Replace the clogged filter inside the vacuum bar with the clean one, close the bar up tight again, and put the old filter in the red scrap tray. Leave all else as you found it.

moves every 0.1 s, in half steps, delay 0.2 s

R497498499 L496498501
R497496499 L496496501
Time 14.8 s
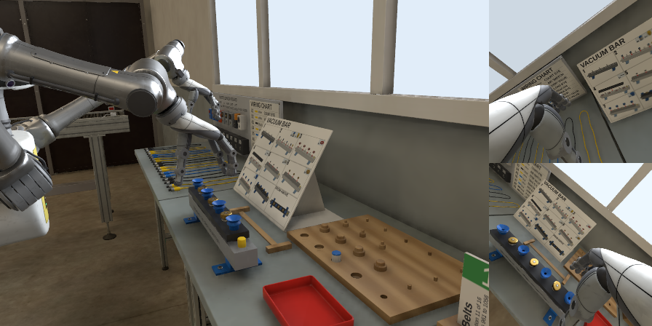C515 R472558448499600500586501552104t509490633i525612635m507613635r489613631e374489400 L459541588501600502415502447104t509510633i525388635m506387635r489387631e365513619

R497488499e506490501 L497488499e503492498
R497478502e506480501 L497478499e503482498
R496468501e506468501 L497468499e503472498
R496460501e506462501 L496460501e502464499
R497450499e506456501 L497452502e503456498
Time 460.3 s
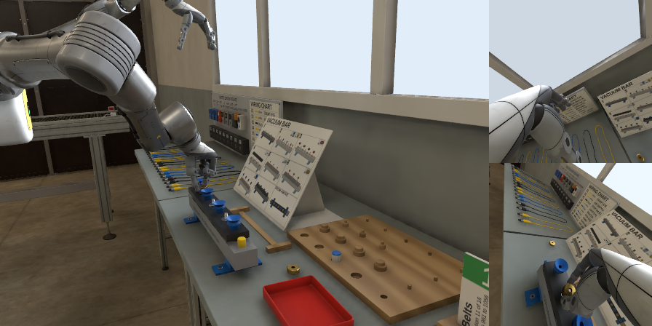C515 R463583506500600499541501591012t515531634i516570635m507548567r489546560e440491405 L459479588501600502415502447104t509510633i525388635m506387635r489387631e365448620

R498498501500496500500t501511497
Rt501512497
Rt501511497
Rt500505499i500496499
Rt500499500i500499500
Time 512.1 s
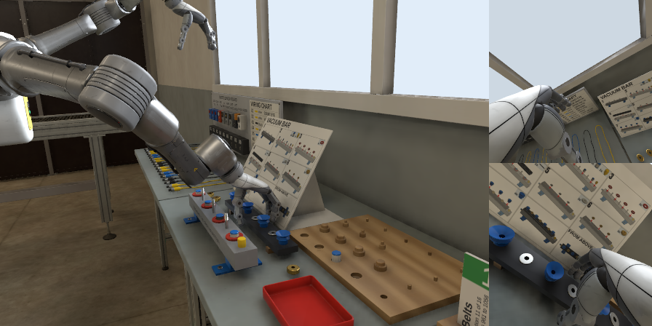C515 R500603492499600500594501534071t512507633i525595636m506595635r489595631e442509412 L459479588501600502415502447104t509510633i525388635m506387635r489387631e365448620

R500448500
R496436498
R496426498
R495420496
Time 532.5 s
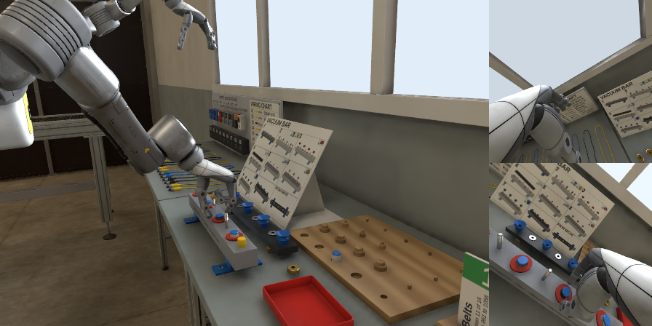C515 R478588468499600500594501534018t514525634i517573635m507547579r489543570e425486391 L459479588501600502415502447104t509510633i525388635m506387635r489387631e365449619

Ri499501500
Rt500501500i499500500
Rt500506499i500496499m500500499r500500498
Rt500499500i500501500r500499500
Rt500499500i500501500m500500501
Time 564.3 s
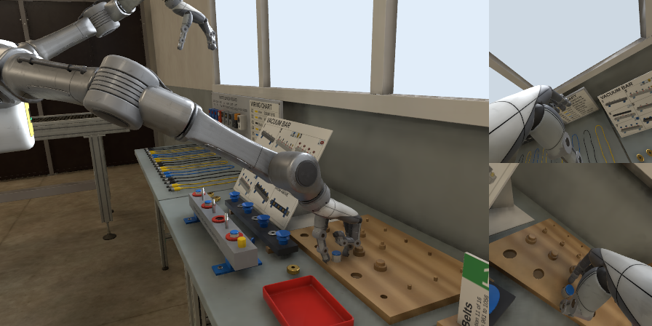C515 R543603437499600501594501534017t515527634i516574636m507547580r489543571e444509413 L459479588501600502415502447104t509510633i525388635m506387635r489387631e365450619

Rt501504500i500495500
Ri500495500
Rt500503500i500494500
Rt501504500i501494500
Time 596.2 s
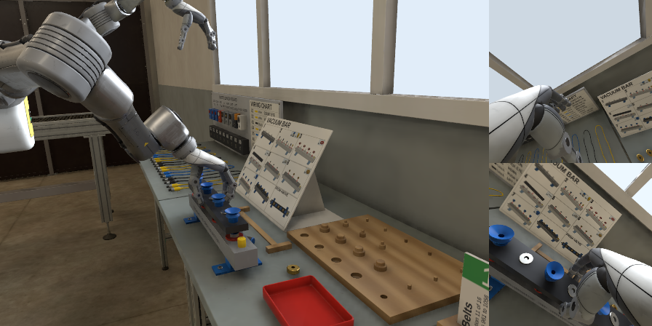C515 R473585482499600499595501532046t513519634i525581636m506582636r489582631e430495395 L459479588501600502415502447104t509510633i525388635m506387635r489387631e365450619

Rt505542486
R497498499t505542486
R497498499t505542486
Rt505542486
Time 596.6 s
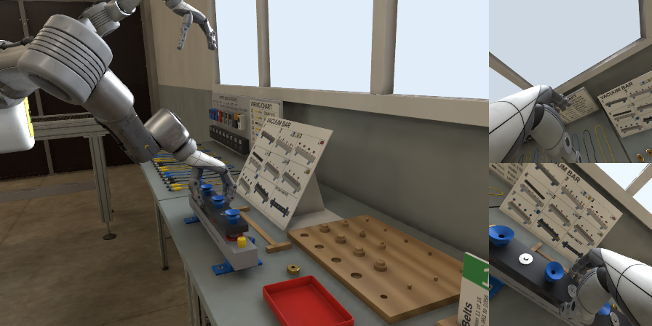C515 R473586482499600499595501532046t513519634i524581636m506582636r489582631e430495395 L459479588501600502415502447104t509510633i525388635m506387635r489387631e365450619

R496498501t505542486
Rt505542486
Rt505542486
R497494499t505542486
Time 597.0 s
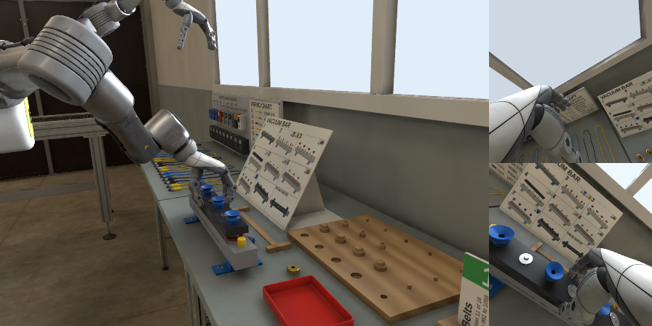C515 R473586482499600499595501532046t513519634i524581636m506582636r489582631e430496395 L459479588501600502415502447104t509510633i525388635m506387635r489387631e365450619

Rt505542486
Rt505542486
Rt505542486
Rt505542486
Rt505542486
R497496499t505542486
R497498499t505542486
Rt505542485
R496500501t505542486
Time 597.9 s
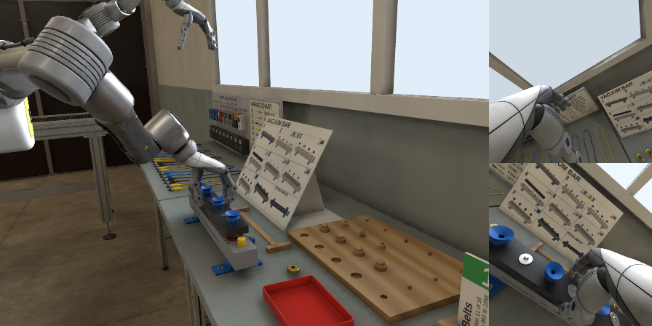C515 R473586482499600499595501532046t513519634i524581636m506582636r489582631e430496395 L459479588501600502415502447104t509510633i525388635m506387635r489387631e365450619

R496500501t505542486
R496500501t505542486
R497500499t505542485
R497500499t505542485
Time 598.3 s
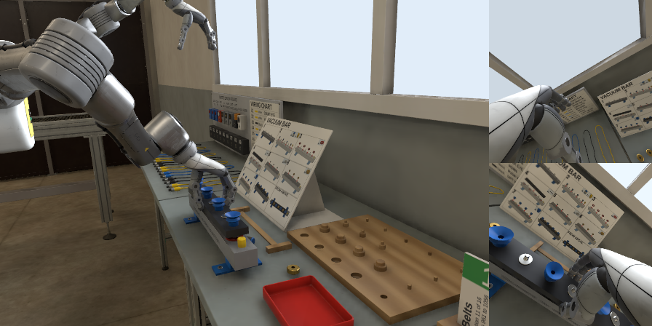C515 R473587482499600499595501532046t513519634i524581636m506582636r489582631e431497395 L460479588501600502415502447104t509510633i525388635m506387635r489387631e365450619

R498500501t505542485
Rt504542486
R496498501t504542486i499477494
R496498501t504542486
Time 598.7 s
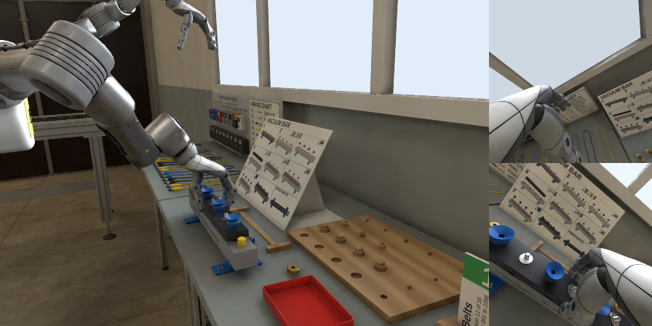C515 R473588482499600499595501532046t513520634i524581636m506582636r489582631e431498395 L459479588501600502415502447104t509510633i525388635m506387635r489387631e365450619

Rt504542485
R496498501t504542485
Rt504542485
Rt504542486
Rt504542486
Rt504542486
Rt504542486
Rt504542486
Rt504542486
Rt504542486
R497494499t504542486
Rt504542486
Rt504542486
Rt504542485
R497498502t503537489i498480496m499488497r500494499
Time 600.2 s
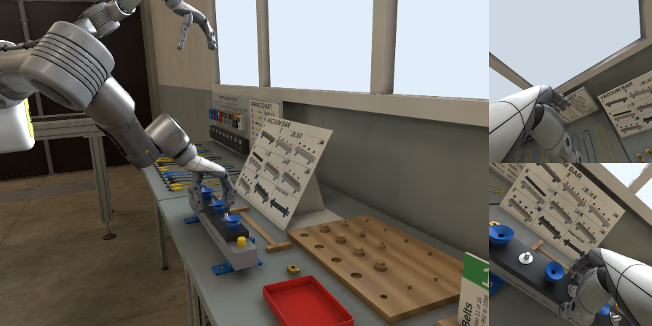C515 R473589482499600499595501532046t513519634i525581636m506582636r489582631e431498395 L459479588501600502415502447104t509510633i525388635m506387635r489387631e365450619

Rt501516497i499492499m500495499r500497500
Rt500499500i500501500m501500500r500501500
Rm500501500
Ri500501500r500501500
R497498499t500501500m500501500r500501500
Rt500499500i500502500m500502500r500502500
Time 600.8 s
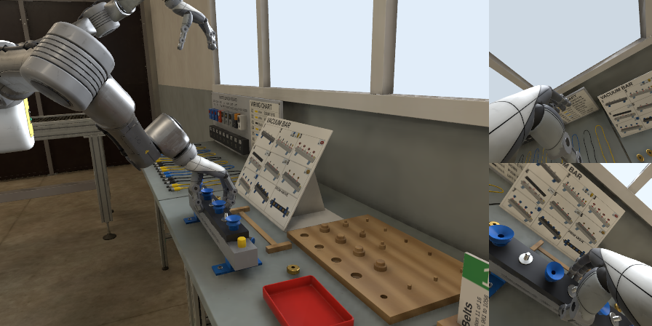C515 R473589482499600499595501532051t513517634i525583636m506584636r489584632e431498395 L459479588501600502415502447104t509510633i525388635m506387635r489387631e365450619

Rt499495500i500506500m500506500r500506500
Rt499492499i500509499m500508499r500508500
Rt499492500i500510500m500510500r500510500
Rt499494500i500507500m500508500r500508500
Ri500503500m500504500r500504500
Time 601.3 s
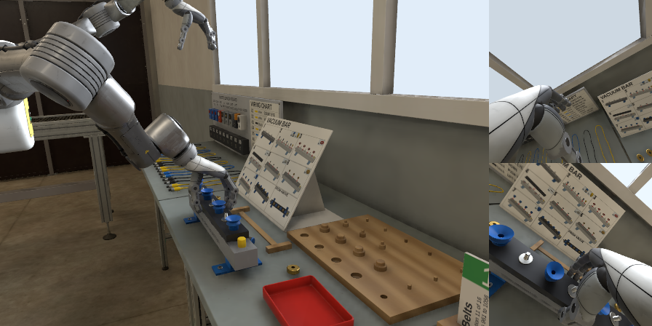C515 R473589482499600499595501532066t512510634i525592635m507592635r489592632e431498395 L459479588501600502415502447104t509510633i525388635m506387635r489387631e365450619

Rt500499500m500500499
Rr500499500
Rm500499500
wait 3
R497492499
R497482499
R496466501
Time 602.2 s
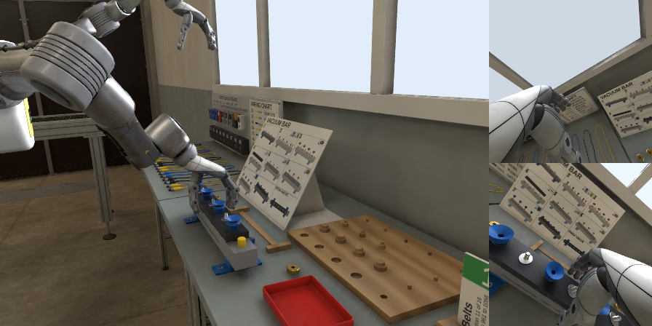C515 R473589482499600499595501532072t511507634i525595635m506595635r489596632e431497395 L459479588501600502415502447104t509510633i525388635m506387635r489387631e365450619

R497452502500498500500
R496440505
R496436512
R494448531501498502500
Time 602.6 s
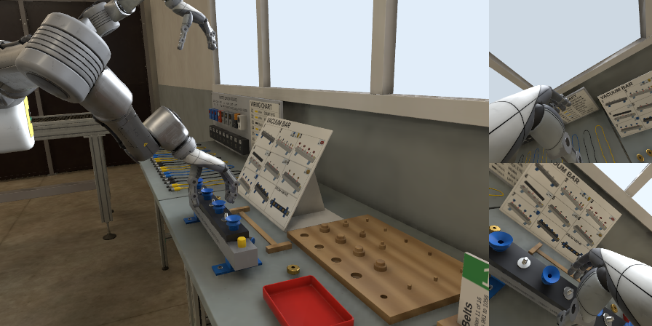C515 R473582482499600499595501532072t511507634i525595635m506595635r489596632e429492394 L459479588501600502415502447104t509510633i525388635m506387635r489387631e365450619

R495460549
R496472558
R496478554502500499500
R497486541
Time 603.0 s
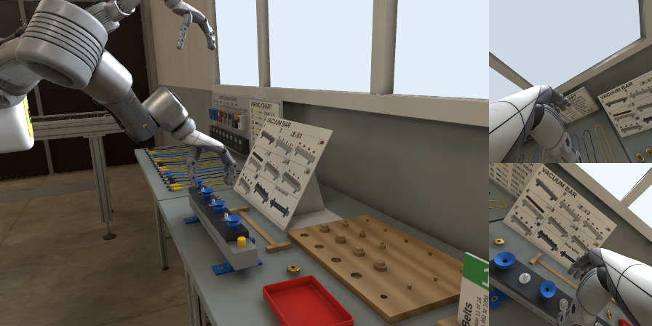C515 R472572489499600500594501533072t511507634i525595635m506595635r489596632e433492398 L459479588501600502415502447104t509510633i525388635m506387635r489387631e365450619

R497490527
R497494514500498500500
hold
hold
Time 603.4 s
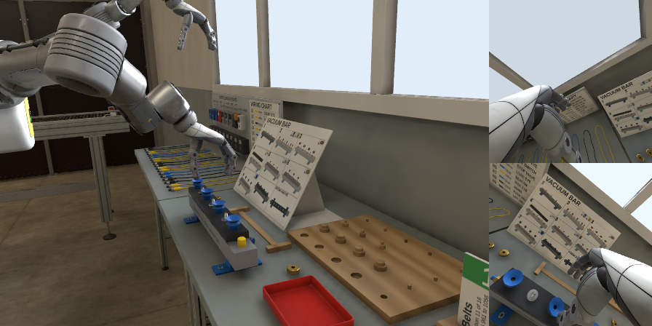C515 R472570497499600500594501533072t511507634i525595635m506595635r489596632e436494401 L459479588501600502415502447104t509510633i525388635m506387635r489387631e365450619

hold
Rm500499500
Rt499496501i497505501m499486496r500493499
Rt498490501i494511501m499463478r499469489
Rt498486500i493515499m500458459r500451463
Rt498488499i494511498m501470456r501459446
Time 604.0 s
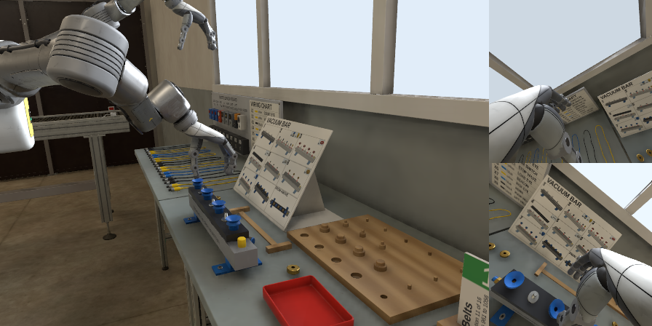C515 R472570497499600500594501534072t511504634i523599636m506586633r489591631e436494401 L459479588501600502415502447104t509510633i525388635m506387635r489387631e365450619

hold
hold
Rm500499493r500499493
Rm500500495r500501495
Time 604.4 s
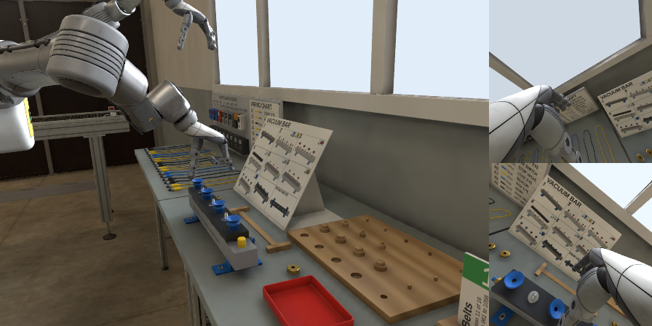C515 R472569497499600500594501534073t509491633i516611635m507547586r489543577e436494401 L459479588501600502415502447104t509510633i525388635m506387635r489387631e365450619

R495498503t501505501i500496501
R492498510t501508501i500493501
R493498522500498500500t502511500i500491500
R492498535500494500500t502510500i500494499e521512527
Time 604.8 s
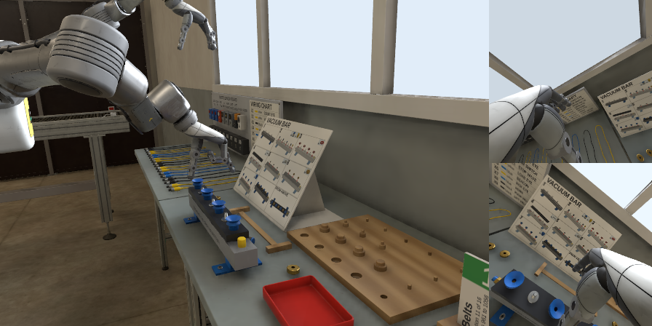C515 R472570497499600500594501534068t509493634i516607636m507547581r489544571e437495402 L459479588501600502415502447104t509510633i525388635m506387635r489387631e365450619

R491500547500494500500t502509500i500496499
R492500559500492500500t502509500i500495499
R489502568500492500500t502510500i500492500
R485502576500490500500t502510500i500490500
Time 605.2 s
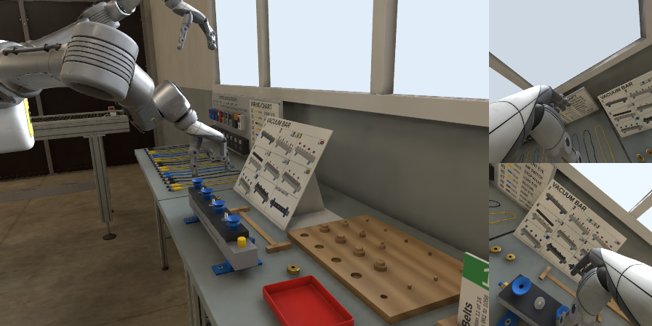C515 R471570505498600500593501537051t511506634i516598636m507547580r489544571e442499408 L459479588501600502415502447104t509510633i525388635m506387635r489387631e365450619

R481502586501488497500t502510500i500490500
R480500591501488497500t502509500i500489500
R481500596500490500500t500499500i500499500e537530586
R482500597500490500500t500504499i500495499m500500498r500500498
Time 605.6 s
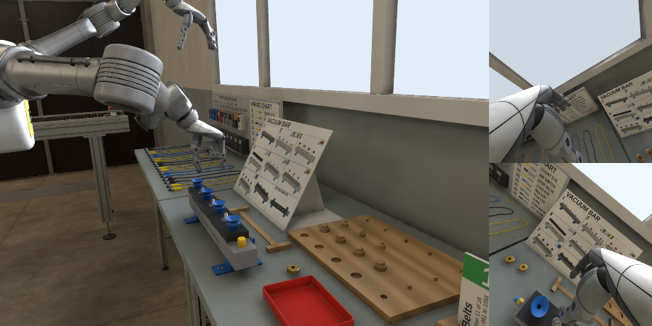C515 R468571521499600500590501544032t513518634i516586636m507547580r489544571e449507422 L459479588501600502415502447104t509510633i525388635m506387635r489387631e365450619

R483506599502488499500t500498500i500497500m500500499r500499500
R484518596502488499500t500502500i500495500m500500501
R483532592502490499500i500499500m500500501r500500501
R483544585500492500500t500506499i500494499m500500499r500500499e507542585
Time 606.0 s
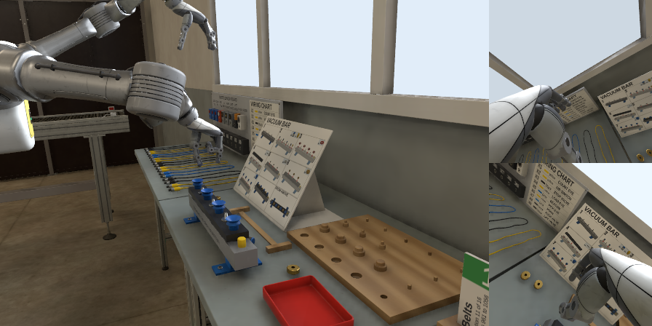C515 R465572541499600500586501551028t514520634i516581635m507547579r489543571e455513441 L459479588501600502415502447104t509510633i525388635m506387635r489387631e365450618

R486552575502494499500t500502500i500499500m500501500r500501500
R489556566502494499500t500502500i500498500m500500501
R490560548t500499501i500502501m500500501r500500501
R493562532502498499500i500501500
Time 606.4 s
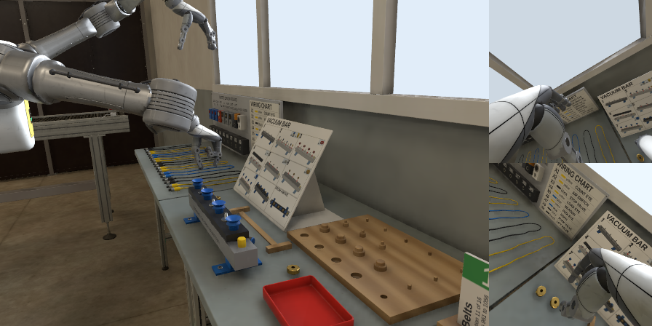C515 R463582558498600500583502555023t514523634i517578635m507547579r489544571e455522456 L459479588501600502415502447104t509510633i525388635m506387635r489387631e365450618

R496560515e489536520
R496552505
R496538501
R496526498
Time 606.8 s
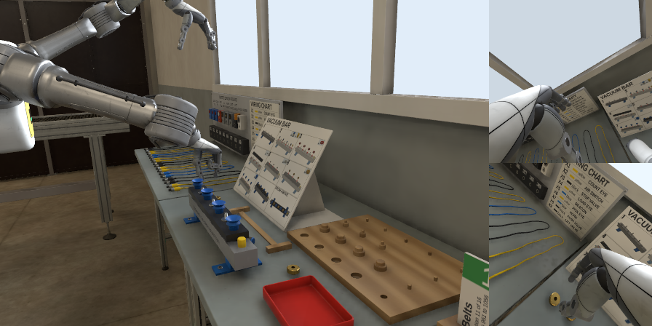C515 R462594564498600500582502557024t514522634i517579635m507547580r489543572e453529461 L459479588501600502415502447104t509510633i525388635m506387635r489387631e365450618

R497512499
R497504499
hold
hold
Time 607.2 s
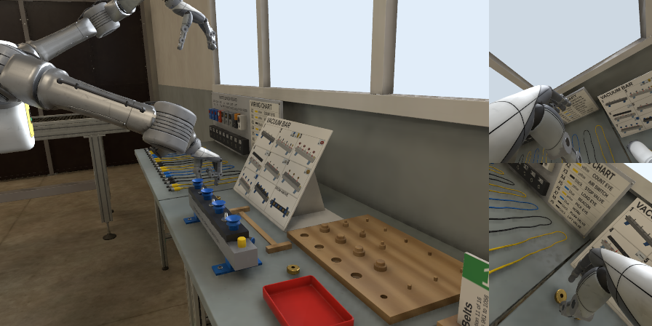C515 R462599564499600500582501557024t514522634i517579635m507547580r489543572e452532461 L459479588501600502415502447104t509510633i525388635m506387635r489387631e365450618

hold
R497500499
R497504499
R496506501
R496508501
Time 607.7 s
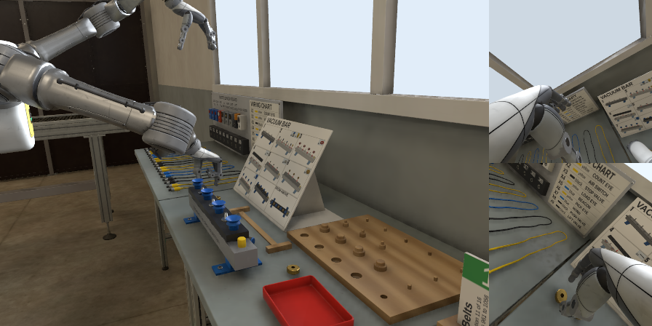C515 R462599564499600500582501557024t514522634i517579635m507547580r489543572e452532461 L459479588501600502415502447104t509510633i525388635m506387635r489387631e365450618

R497510499
R499512498
R496512498
R496510498
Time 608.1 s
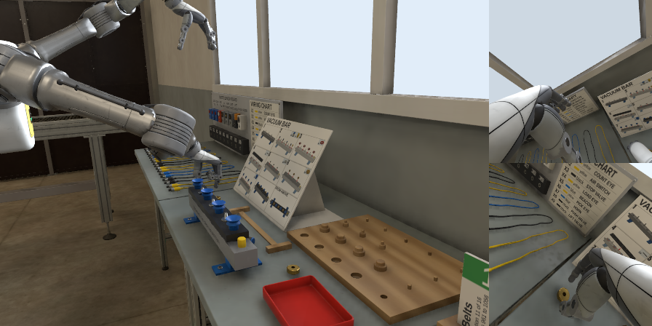C515 R462602564499600500582501557024t514522634i517579635m507547580r489543572e452534461 L459479588501600502415502447104t509510633i525388635m506387635r489387631e365450618

R497510499
R497510499
R497510499
R499510498
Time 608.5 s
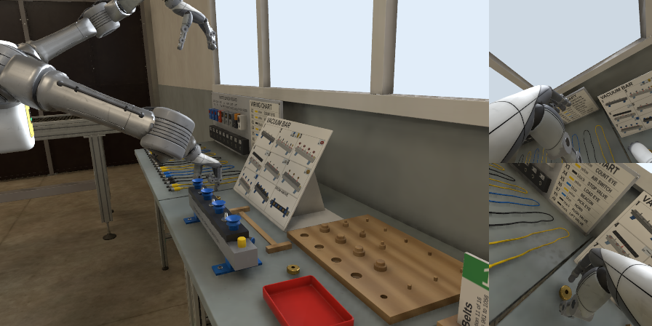C515 R461604564499600500582501557024t514522634i517579635m507547580r489543572e451536461 L459479588501600502415502447104t509510633i525388635m506387635r489387631e365450618

R500510500
R499508498
hold
R497500499
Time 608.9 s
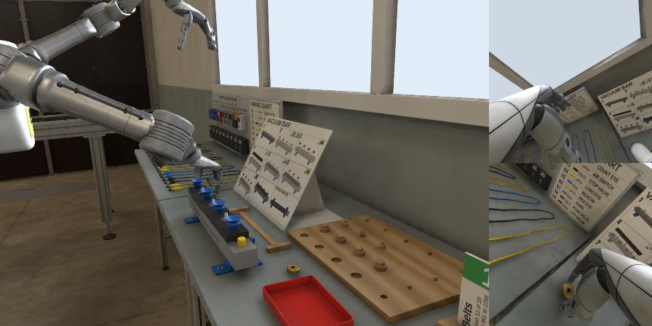C515 R462607564499600500582501557024t514522634i517579635m507547580r489543572e450537461 L459479588501600502415502447104t509510633i525388635m506387635r489387631e365450618

R498498501
hold
Rt500501500
Rt501505500i500497500
Rt501506500i500496500
Rt501505500i500496500
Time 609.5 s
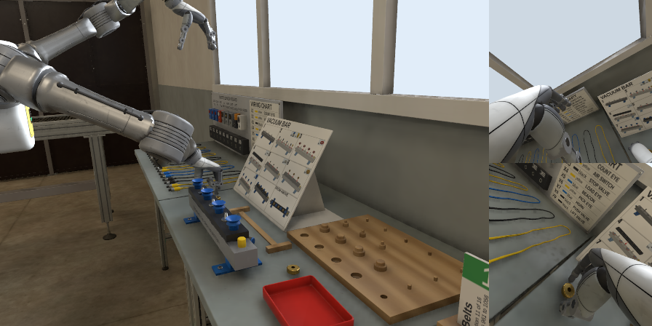C515 R462607564499600500582501557023t514524634i517578635m507547580r489543572e450537461 L459479588501600502415502447104t509510633i525388635m506387635r489387631e365450618

Rt501505500i500496500
Rt501504500i500496500
Rt501504500i500496500
Rt501504500i500496500
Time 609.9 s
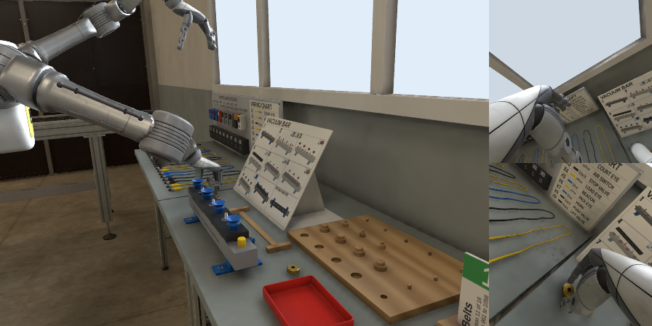C515 R462607564499600500582501557014t515530634i517573635m507547580r489543572e450537461 L459479588501600502415502447104t509510633i525388635m506387635r489387631e365450618

Rt500501500i499499500
Rt500505499i500495499m500500499r500500499
Rt501509497i501491497m500500497r500500497
Rt501511497i502489497m500500496
Rt500511497r500500497
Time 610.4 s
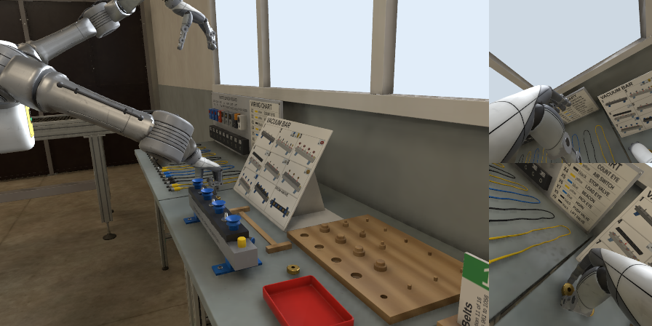C515 R462607564499600500582501557011t515532635i516572636m507547580r489543571e450537461 L459479588501600502415502447104t509510633i525388635m506387635r489387631e365450618

Rt501512497i501489497m500500497r500500497
Rt501512497m500500497r500500497
Rt501512497m500500497r500500497
Rt500512497m500500497r500501497
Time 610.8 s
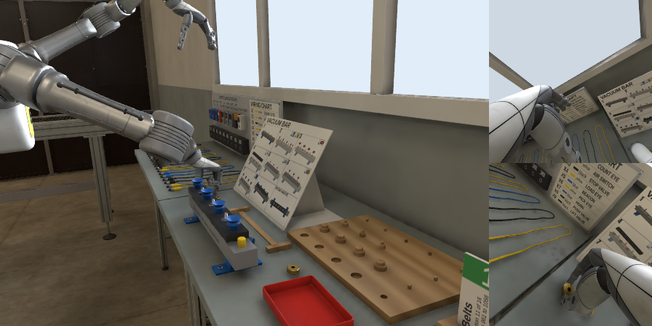C515 R462607564499600500582501557010t516533634i517571635m507547575r489544567e450537461 L459479588501600502415502447104t509510633i525388635m506387635r489387631e365450618

Rt501511497m500500497r500501497
Rt501511497m500500497r500501497
Rt500511497m500500497
R497494499t500512497m500501497r500501498
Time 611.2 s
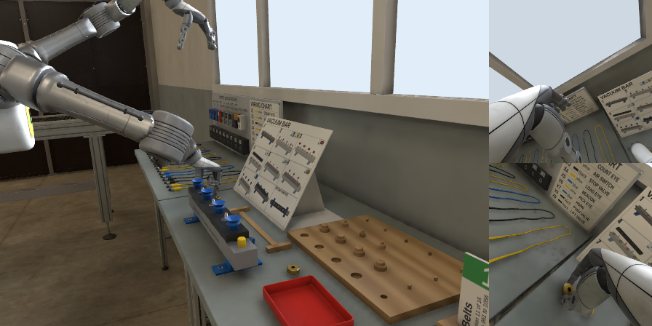C515 R462607564499600500582501557010t516533634i516571635m507547571r489545563e450537461 L459479588501600502415502447104t509510633i525388635m506387635r489387631e365450618

R497490499t500512497
R498482501t500511497m500501499r500502499
R496474501t500511497e508482504
R496466501t500511497
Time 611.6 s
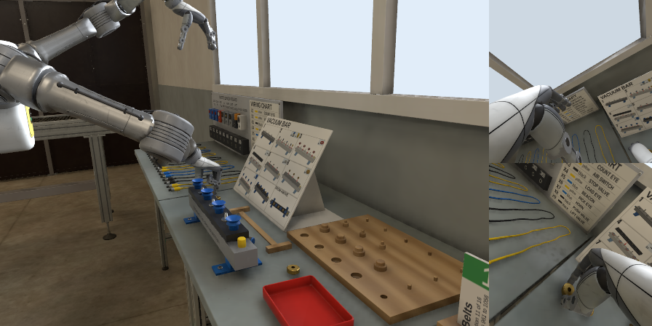C515 R462606564499600500582501557011t516533634i516571635m507548568r489546561e451536461 L459479588501600502415502447104t509510633i525388635m506387635r489387631e365450618

R498458501t500512497
R498448501500498500500t500512497
R497440499500496500500t500511497
R495432493500492500500t500511497e516454491
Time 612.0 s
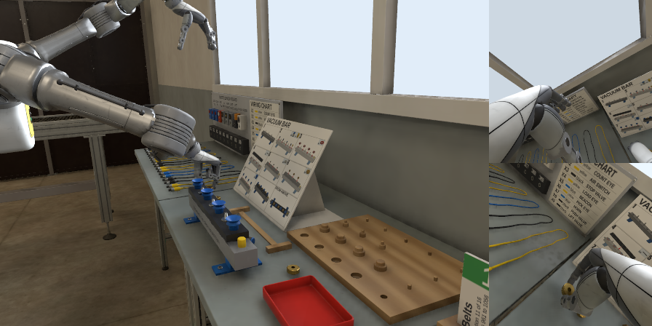C515 R462599564499600500582501557011t516533634i516571635m507548568r489547560e453531461 L459479588501600502415502447104t509510633i525388635m506387635r489387631e365450618

R497428485500490500500t500511497
R500436468498490501500t500511497
R504446449498488501500t500511497
R507452432500486500500t500511497
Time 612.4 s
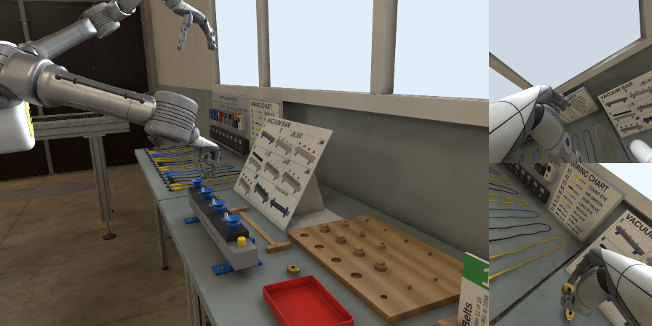C515 R461586562499600501579500561011t516533634i516571635m507548568r489547560e455522456 L459479588501600502415502447104t509510633i525388635m506387635r489387631e365450618

R507454422500484500500t500511497
R508460417498482501500t499511497e489442410
R509468414498480501500t499511497
R511478410498480501500t499511497
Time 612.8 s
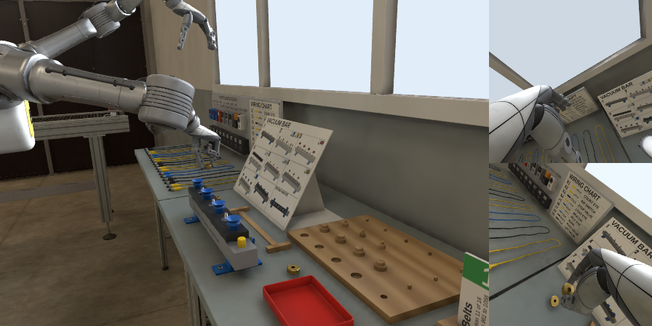C515 R463576548499600500572500569011t516533634i516571635m507548568r489547560e454512438 L459479588501600502415502447104t509510633i525388635m506387635r489387631e365450618

R511488407500480500500t499511497
R513494406500480500500t499511497
R512498404500480500500t499511497
R511500407499482503500t499511497
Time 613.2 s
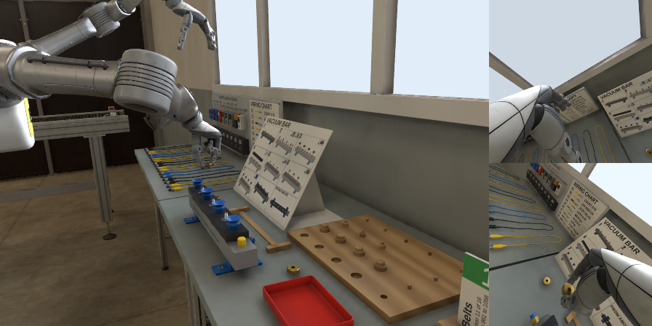C515 R466572529499600500562500579011t516533634i516571635m507548568r489547560e448502419 L459479588501600502415502447104t509510633i525388635m506387635r489387631e365450619

R512500412499482503500t499511497
R510498416500482500500t499511497
R510496416500482500500t499511497
R509496418498484501500t499511497
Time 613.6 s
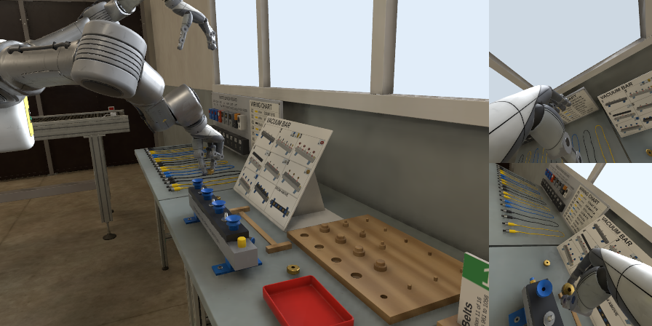C515 R468573510499600500550501586011t516533634i516571635m507548568r489547560e438491404 L459479588501600502415502447104t509510633i525388635m506387635r489387631e365450619

R510494423498486501500t499511497
R507494429500488500500t498511497
R506496435500490500500t498511497
R505504443498492501500t498511497
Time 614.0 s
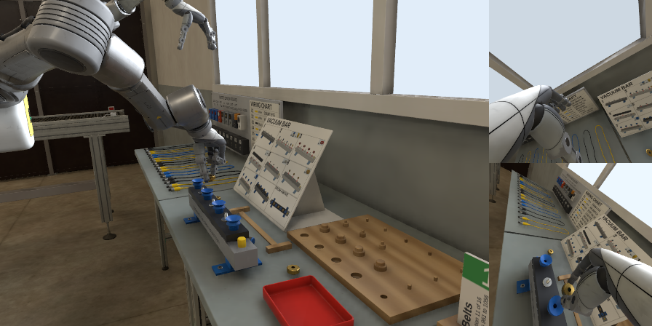C515 R471572494499600500540501592011t516533634i516571635m507548568r489547560e430482396 L459479588501600502415502447104t509510633i525388635m506387635r489387631e365450619

R504512453498494501500t498511497
R504518468500496500500t498511497
R502524482t498511497
R499522491t498511497
